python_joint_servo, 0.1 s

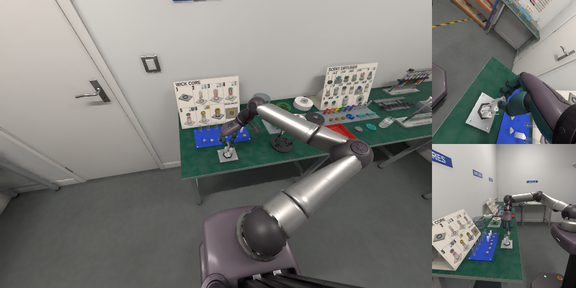R joints 65 75 92 100 -44 69 -62, 477 8 927, 2 -1 -100, -2 100 -1, 4, tips 15 37 124, 24 55 125, 6 58 125, -10 41 60, -22 40 54. Torso joints 639. Base. Head -9 52. Camera 16 141 1518, 61 -9 -78, -15 -99 0
arm.servo_j([1.130, 1.312, 1.599, 1.753, -0.775, 1.198, -1.079])
arm.gripper.move(0.004)
arm.move_thumb(0.015, 0.037, 0.124)
arm.move_index(0.024, 0.055, 0.125)
arm.move_middle(0.006, 0.058, 0.125)
arm.move_ring(-0.010, 0.041, 0.060)
arm.move_little(-0.022, 0.040, 0.054)
torso.move(0.639)
base.move(0.000, 0.000, 0.000)
head.move(-0.150, 0.901)

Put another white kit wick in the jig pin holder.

arm.servo_j([1.130, 1.316, 1.592, 1.755, -0.779, 1.193, -1.081])
arm.gripper.move(0.000)
arm.move_thumb(0.015, 0.043, 0.123)
arm.move_index(0.024, 0.052, 0.124)
arm.move_middle(0.006, 0.055, 0.123)
